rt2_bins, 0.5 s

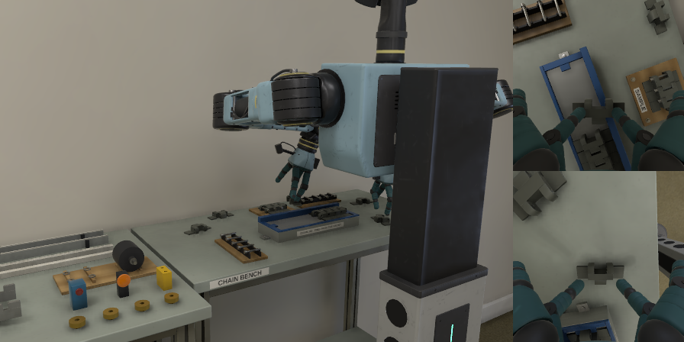R 305 -292 43, 0 0 -100, -97 25 0, 112, tips 19 -92 115, 19 92 115, -19 33 131, -19 -28 131. L 406 6 106, 12 33 -94, 93 -35 0, 112, tips 19 92 115, 19 -91 115, -19 -26 133, -19 27 133. Base. Camera -739 828 483, 83 -51 -22, -52 -85 1

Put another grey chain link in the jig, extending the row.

0 128 128 128 128 128 128 0 128 128 128 128 128 128 128 128 128 128 128 128 103 102 116 129 128 185 0 128 128 128 128 128 128 128 128 128 128 128 128 128 128 128
